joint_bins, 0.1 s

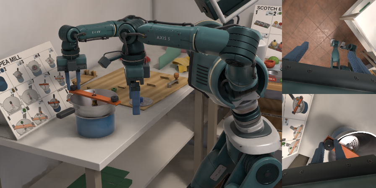R joints 99 24 -92 62 -83 95 123, 584 -170 1022, 0 0 -100, -100 -9 0, 27. L joints -20 127 37 108 127 -89 37, 382 303 1136, 0 0 -100, 0 -100 0, 110. Torso joints 380. Base. Camera 468 1555 1658, -8 -93 -37, -100 9 -3

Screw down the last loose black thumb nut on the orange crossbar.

128 128 128 128 128 128 143 1 128 128 128 128 128 128 128 255 128 128 128 128
